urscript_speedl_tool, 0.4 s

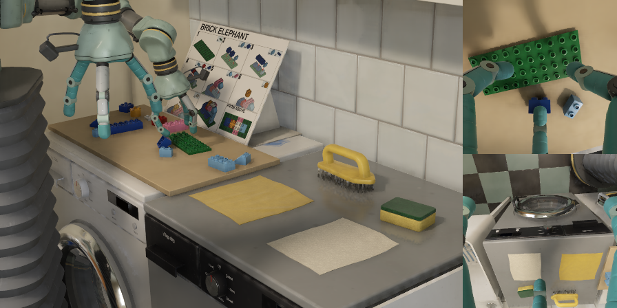R -204 346 1178, 0 100 0, -4 0 100, 142, tips 0 -82 147, 71 41 147, -71 41 147. L -144 591 1883, 20 98 5, 69 -10 -72, 67, tips 0 41 147, 36 -20 147, -36 -21 147. Base. Camera 664, -1 34 94, 100 3 0

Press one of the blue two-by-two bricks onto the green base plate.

speedl(in_tool([0.000, 0.000, 0.000, 0.00, 0.00, 0.00]), a=5) # right
rq_move(0) # right
set_thumb([0.000, 0.000, 0.000]) # right
set_index([0.000, 0.000, 0.000]) # right
set_middle([0.000, 0.000, 0.000]) # right
speedl(in_tool([-0.034, -0.016, -0.009, 0.00, 0.00, 0.00]), a=5) # left
rq_move(135) # left
set_thumb([0.000, 0.000, 0.000]) # left
set_index([0.000, 0.000, 0.000]) # left
set_middle([0.000, 0.000, 0.000]) # left
set_base([0.000, 0.000, 0.000])
